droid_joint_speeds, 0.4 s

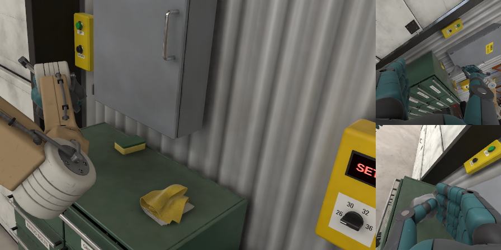R joints -3 48 117 44 -47 53, 571 -368 225, 83 21 -52, 53 -60 60, 0, tips 0 -16 178, 43 6 182, 14 6 182, -14 6 182, -43 5 182. L joints 32 17 33 115 -74 35, 646 132 100, 42 -91 -3, -44 -23 87, 156, tips 0 96 180, 43 -93 184, 14 -93 184, -14 -93 184, -43 -93 184. Torso joints 740. Camera -474 -667 634, 91 -8 -40, -4 -99 9

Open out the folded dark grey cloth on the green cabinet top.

[-0.19, -0.34, 0.07, -0.67, 0.36, -0.31, 1.00, 0.000, 0.000, 0.000, 0.000, 0.000, 0.000, 0.000, 0.000, 0.000, 0.000, 0.000, 0.000, 0.000, 0.000, 0.000, 0.00, 0.00, 0.00, 0.00, 0.00, 0.00, 0.00, 0.000, 0.000, 0.000, 0.000, 0.000, 0.000, 0.000, 0.000, 0.000, 0.000, 0.000, 0.000, 0.000, 0.000, 0.000, 0.000]
